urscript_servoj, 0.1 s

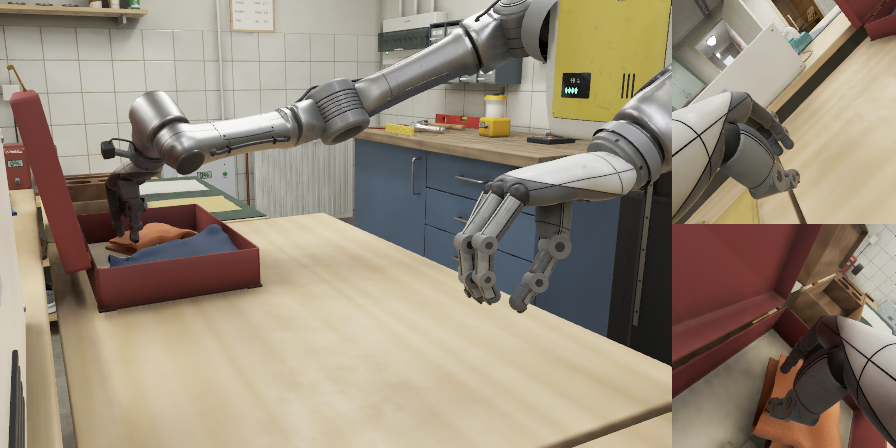R joints 57 30 -45 50 21 -86 95, 817 -391 44, 3 0 -100, 36 -93 1, 22, tips 14 24 134, 16 77 135, 7 47 81, -11 43 71. L joints 78 88 -124 135 -20 -50 116, 533 312 123, 34 2 -94, -93 18 -33, 26, tips 15 -30 134, 25 -72 135, 6 -72 135, -11 -72 132. Torso joints 712. Base. Camera 867 746 311, -36 -90 -23, -93 37 -1
servoj([0.9924, 0.5259, -0.7933, 0.8796, 0.3683, -1.5077, 1.6598]) # right
rq_move(202) # right
set_thumb([0.014, 0.024, 0.134]) # right
set_index([0.016, 0.077, 0.135]) # right
set_middle([0.007, 0.047, 0.081]) # right
set_ring([-0.011, 0.043, 0.071]) # right
servoj([1.3680, 1.5378, -2.1670, 2.3493, -0.3530, -0.8753, 2.0230]) # left
rq_move(191) # left
set_thumb([0.015, -0.030, 0.134]) # left
set_index([0.025, -0.072, 0.135]) # left
set_middle([0.006, -0.072, 0.135]) # left
set_ring([-0.011, -0.072, 0.132]) # left
set_torso([0.712])
set_base([0.000, 0.000, 0.0000])

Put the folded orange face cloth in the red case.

servoj([0.9812, 0.5246, -0.7984, 0.8747, 0.3586, -1.4829, 1.6637]) # right
set_thumb([0.014, 0.023, 0.134]) # right
set_thumb([0.015, -0.029, 0.134]) # left
set_base([0.000, 0.000, 0.0002])
